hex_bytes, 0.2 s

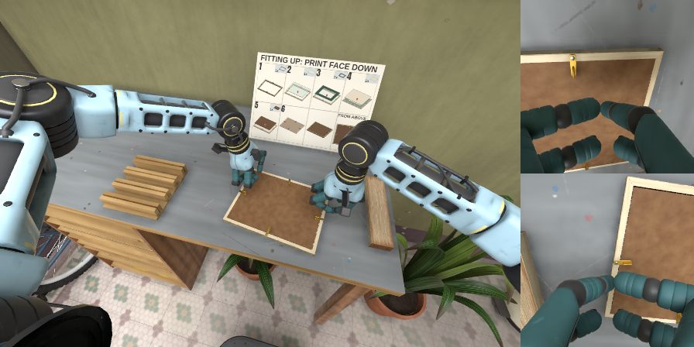R 185 490 309, 0 100 1, -97 0 25, 0, tips 1 0 132, 19 13 105, -19 12 106, -19 -13 106. L -19 505 429, 25 97 7, 36 -16 92, 0, tips 1 1 133, 19 -13 106, -19 -13 106, -19 13 106. Base. Head 14 49. Camera 1434, 0 75 66, 100 0 0

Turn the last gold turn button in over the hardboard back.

92866874E800800800FFB80080080080080080080080080080080080096C73C695800800800FFE800800800800800800800800800800800800800800800800800
